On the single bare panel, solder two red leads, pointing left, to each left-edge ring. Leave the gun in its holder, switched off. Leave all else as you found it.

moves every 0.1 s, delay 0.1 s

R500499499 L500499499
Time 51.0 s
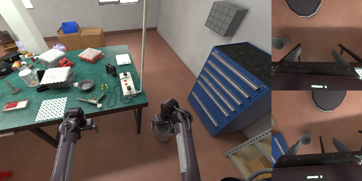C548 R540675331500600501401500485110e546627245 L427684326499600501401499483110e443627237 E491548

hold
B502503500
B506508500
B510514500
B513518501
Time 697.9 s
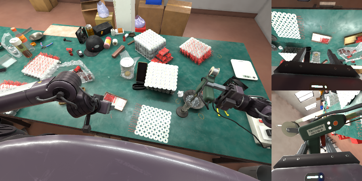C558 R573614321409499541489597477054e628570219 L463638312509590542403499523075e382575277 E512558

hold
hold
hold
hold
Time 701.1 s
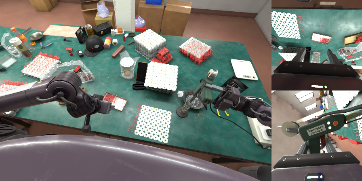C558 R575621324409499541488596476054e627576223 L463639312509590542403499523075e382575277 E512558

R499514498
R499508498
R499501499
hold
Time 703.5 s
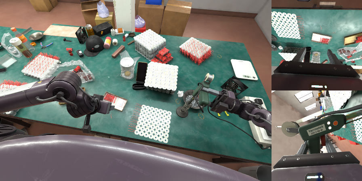C558 R575627324409499541488596476054e626578226 L463639312509590542403499523075e382575277 E512558

hold
hold
hold
hold
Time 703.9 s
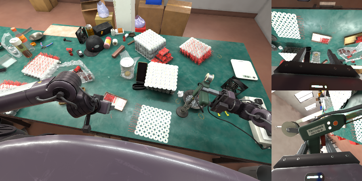C558 R575627324409499541488596476054e626578226 L463639312509590542403499523075e382575277 E512558

hold
hold
hold
hold
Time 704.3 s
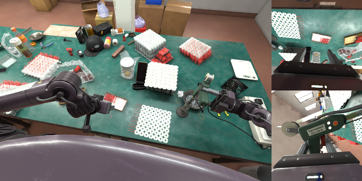C558 R575627324409499541488596476054e626578226 L463639312509590542403499523075e382575277 E512558

R498510499
R498523499
R498528500
R498528501
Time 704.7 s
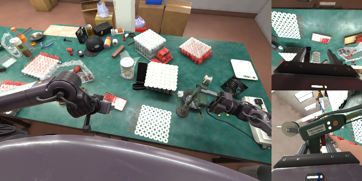C558 R575633324409499541488596476054e625581228 L463638312509590543403499523075e382575277 E512558

R498526500
R497523500501500499500
R498518499
R499512499 L499500499
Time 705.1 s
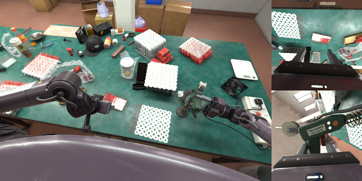C558 R574645324409499541488596475054e621587233 L463638312509590542403499523075e382575277 E512558

hold
R500500499
hold
hold
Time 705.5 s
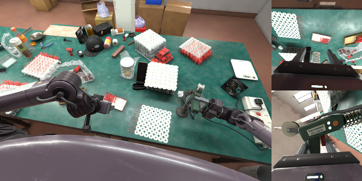C558 R575649324409499541488596476054e620588235 L463639312509590542403499523075e382575277 E512558

hold
hold
hold
hold
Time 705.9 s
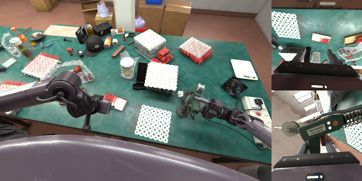C558 R575649324409499541488596476054e620588235 L463639312509590542403499523075e382575277 E512558

hold
hold
hold
R499501500500500500540
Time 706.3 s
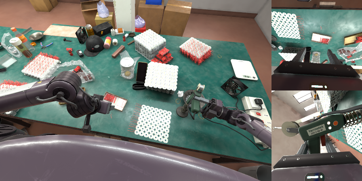C558 R575649324409499541488596476054e620588235 L463639312509590542403499523075e382575277 E512558

R499502500500500500540
R500504500500500500540
R500505500501500500540
R499505500501500500540
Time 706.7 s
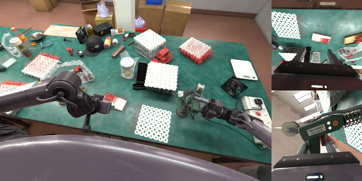C558 R575649324409499541488596475058e620589236 L463639313509590543403499523075e383575277 E512558

R499503499500500500530
R500502498
R499501497
R499500498
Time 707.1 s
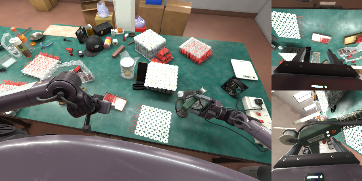C558 R575652324409499541488596476102e619590236 L463639312509590542403499523075e382575276 E512558

hold
hold
hold
R502499498
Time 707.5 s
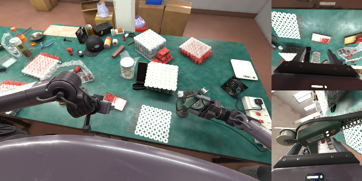C558 R575652324409499541488596476102e619590237 L463639312509590542403499523075e382575277 E512558

R505499497
R507499496
R507499495
hold
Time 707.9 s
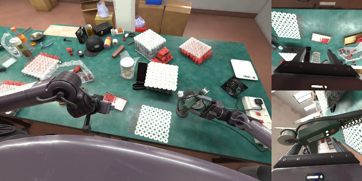C558 R577652323409499541488596476102e619589236 L463639312509590542403499523075e382575277 E512558

hold
hold
hold
hold
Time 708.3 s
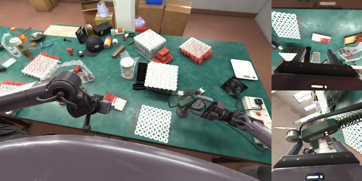C558 R578652323409499541488596476102e619589236 L463639312509590542403499523075e382575277 E512558

R500499499
hold
hold
hold
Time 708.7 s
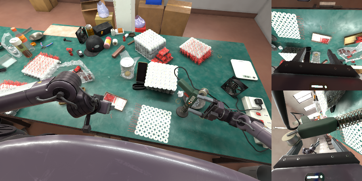C558 R578652323409499541488596476102e619589236 L463639312509590542403499523075e382575277 E512558

hold
hold
hold
hold
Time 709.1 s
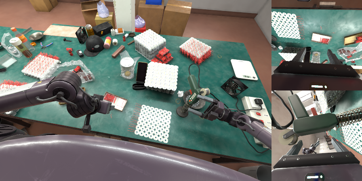C558 R578652323409499541488596476102e619589236 L463639312509590542403499523075e382575277 E512558

hold
hold
hold
hold
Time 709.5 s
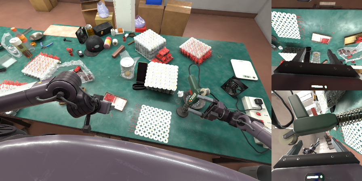C558 R578652323409499541488596476102e619589236 L463639312509590542403499523075e382575277 E512558

hold
hold
hold
hold
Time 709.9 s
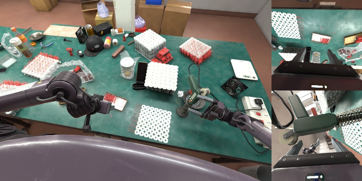C558 R578652323409499541488596476102e619589236 L463639312509590542403499523075e382575277 E512558

hold
hold
hold
hold
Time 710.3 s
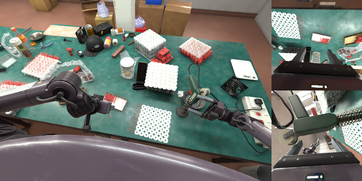C558 R578652323409499541488596476102e619589236 L463639312509590542403499523075e382575277 E512558

R503499498
R507499496
R508500495
R508500495
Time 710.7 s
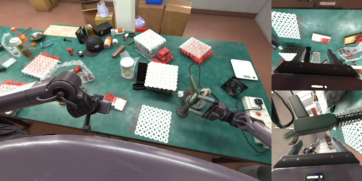C558 R580652322409499541488596476102e620589236 L463639312509590542403499523075e382575277 E512558

R512498493
R515496491
R517496490
R517496491
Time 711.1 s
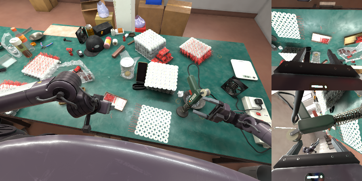C558 R585651319409499541488596476102e621587235 L463639312509590542403499523075e382575277 E512558

R510497495
hold
hold
hold
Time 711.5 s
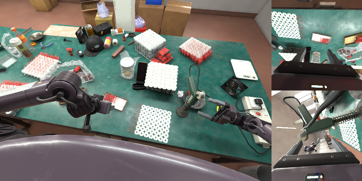C558 R590651317409499541488596476102e621586234 L463639312509590542403499523075e382575277 E512558

hold
hold
hold
R500500490
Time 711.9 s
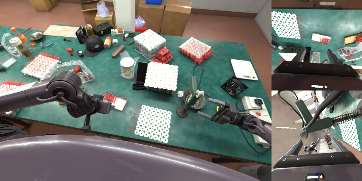C558 R590650317409499541488596476102e621586234 L463639312509590542403499523075e382575277 E512558

R501500482
R503500480
R502499480
R503500476
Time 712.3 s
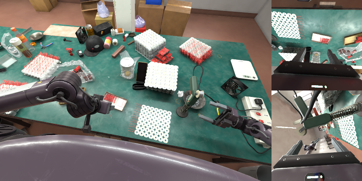C558 R591651311409499541488596476102e623584229 L463639312509590543403499523075e382575277 E512558

R504501471
R505499469
R505498469
R505498470
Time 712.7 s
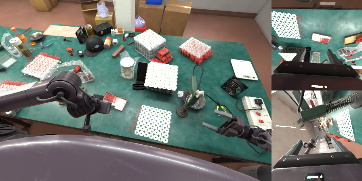C558 R592651300409499541488596476102e624582222 L463639312509590542403499523075e382575277 E512558

R504499472
R502499482
hold
hold
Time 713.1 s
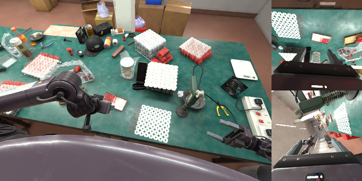C558 R595651289409499541488596476102e625579217 L463639313509590543403499523075e382575277 E512558

hold
hold
hold
hold
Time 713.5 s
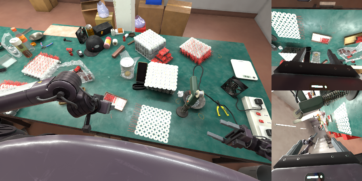C558 R595651289409499541488596476102e625579216 L463639313509590542403499523075e382575277 E512558

B500498500
B501491500
B501481501
B502471501
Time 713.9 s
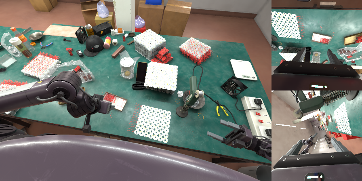C558 R595650289409499541489596476102e627579216 L463639313510590542403500523075e384575277 E512558

B503461500
B503454500
B504449501
B504446501
